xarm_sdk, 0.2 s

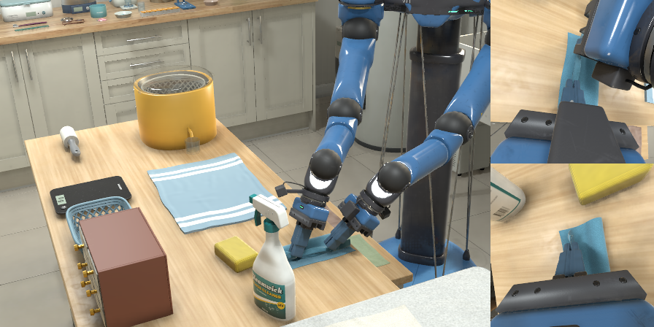R 822 -184 30, 43 -21 -88, -67 -73 -15, 2. L 766 -111 33, 34 -59 -73, -70 -68 22, 2. Camera 2112 266 910, -83 -37 -42, -38 92 -5
right.set_servo_cartesian([821.6, -184.4, 29.9, -170.1, -26.6, -47.2])
right.set_gripper_position(19)
left.set_servo_cartesian([765.9, -110.7, 33.5, 163.4, -40.0, -35.3])
left.set_gripper_position(16)

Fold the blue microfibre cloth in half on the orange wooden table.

right.set_servo_cartesian([822.0, -184.7, 29.4, -170.1, -26.7, -47.2])
right.set_gripper_position(2)
left.set_servo_cartesian([765.2, -110.6, 33.0, 163.5, -39.7, -35.3])
left.set_gripper_position(3)
